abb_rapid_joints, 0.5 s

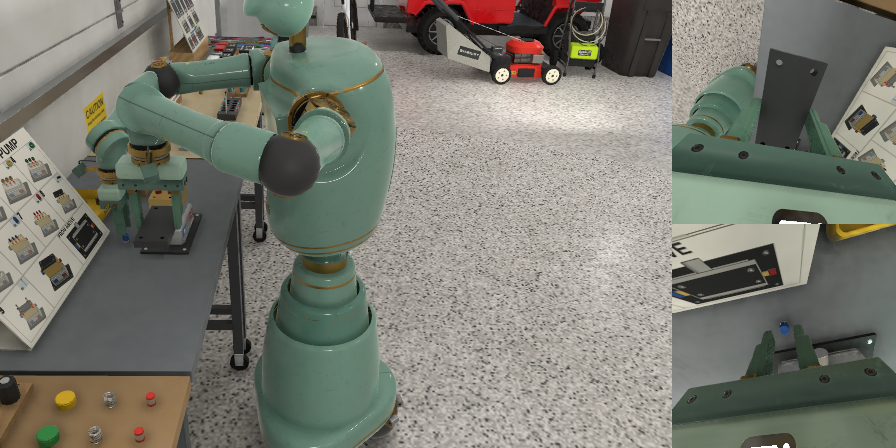R joints 96 2 -102 74 -117 94 56, 498 35 895, -1 -1 -100, -21 -98 1, 26. L joints 127 70 -107 122 -114 114 -88, 398 320 1053, 0 0 -100, 98 -21 0, 58. Torso joints 303. Base. Camera 331 1276 1567, -24 -84 -49, -97 25 4
T_ROB_R: MoveAbsJ [96.2,2.0,-101.7,74.2,-116.8,93.7,56.5], vmax, fine, tool0;
T_ROB_R: g_MoveTo 26.3;
T_ROB_L: MoveAbsJ [127.3,70.0,-107.2,122.2,-114.4,114.1,-88.5], vmax, fine, tool0;
T_ROB_L: g_MoveTo 57.9;
Set_torso [302.9];
Set_base [0.0,0.0,0.0];

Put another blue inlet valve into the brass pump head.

T_ROB_R: MoveAbsJ [95.5,2.3,-101.8,74.7,-117.3,92.8,57.3], vmax, fine, tool0;
T_ROB_R: g_MoveTo 27.7;
T_ROB_L: MoveAbsJ [127.4,69.9,-107.2,122.2,-114.4,114.2,-88.5], vmax, fine, tool0;
T_ROB_L: g_MoveTo 32.7;
Set_base [0.0,-0.1,0.0];
